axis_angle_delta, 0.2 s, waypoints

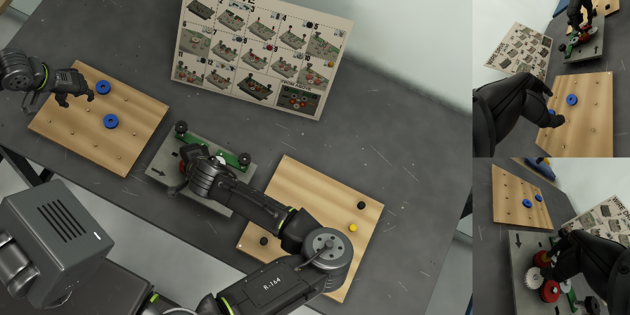R 446 -25 95, 0 0 -100, 71 71 0, 14, tips 12 21 104, 13 58 106, 5 36 62, -8 34 55, -18 33 50. L 448 277 148, 0 0 -100, -71 70 0, 28, tips 12 -12 104, 12 -67 105, 5 -37 62, -8 -34 55, -18 -33 50. Base. Camera 34 -251 1396, 35 10 -93, 46 -89 8

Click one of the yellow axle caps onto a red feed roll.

right position: -0.1 0.0 -1.2; rotation: -0.62 0.79 -0.05 0.2; gripper: 1.4; thumb: 0.0 0.0 0.0; index: 0.0 0.0 0.0; middle: 0.0 0.0 -0.1; ring: 0.0 0.0 0.0; little: 0.0 0.0 0.0
left position: 0.0 0.0 0.0; gripper: 2.8; thumb: 0.0 0.0 0.0; index: 0.0 0.0 0.0; middle: 0.0 0.0 0.0; ring: 0.0 0.0 -0.1; little: 0.1 0.0 -0.1
base: 0.0 0.0 0.0
